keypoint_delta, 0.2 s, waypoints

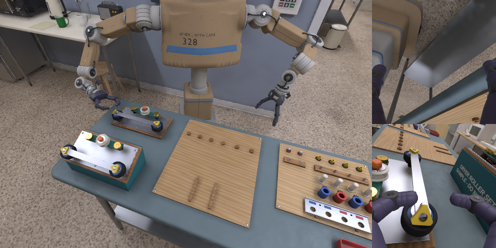R -365 665 776, 79 18 -59, -53 -29 -80, 38, tips 0 -28 130, 0 27 131. L 431 737 801, -24 97 -9, 37 0 -93, 126, tips 0 75 146, 0 -74 147. Base. Camera 1653, 0 71 70, 100 0 0

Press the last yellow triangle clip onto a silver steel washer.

R491487499499531519506523507t500500500i500500500 L500500500
